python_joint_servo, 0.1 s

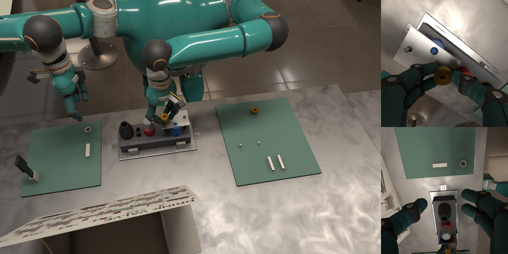R joints 119 87 -57 105 114 -112 -127, 446 -292 206, 0 1 -100, -100 1 0, 48, tips 0 -33 146, 12 32 146, -12 32 147. L joints 136 33 -80 86 -69 91 27, 453 -73 125, 0 0 -100, 56 -83 0, 17, tips 0 17 146, 12 -17 147, -12 -17 146. Torso joints 376. Base. Camera 979 -81 821, -56 9 -82, 16 99 1
right.servo_j([2.077, 1.521, -0.992, 1.836, 1.984, -1.956, -2.212])
right.gripper.move(0.048)
right.move_thumb(0.000, -0.033, 0.146)
right.move_index(0.012, 0.032, 0.146)
right.move_middle(-0.012, 0.032, 0.147)
left.servo_j([2.379, 0.572, -1.389, 1.501, -1.200, 1.590, 0.478])
left.gripper.move(0.017)
left.move_thumb(0.000, 0.017, 0.146)
left.move_index(0.012, -0.017, 0.147)
left.move_middle(-0.012, -0.017, 0.146)
torso.move(0.376)
base.move(0.000, 0.000, 0.000)

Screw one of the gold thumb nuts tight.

right.servo_j([2.077, 1.523, -0.992, 1.837, 1.984, -1.956, -2.212])
right.move_index(0.012, 0.031, 0.146)
left.servo_j([2.355, 0.563, -1.349, 1.497, -1.227, 1.621, 0.168])
left.gripper.move(0.002)
left.move_thumb(0.000, 0.008, 0.142)
left.move_index(0.012, -0.009, 0.144)
left.move_middle(-0.012, -0.011, 0.144)
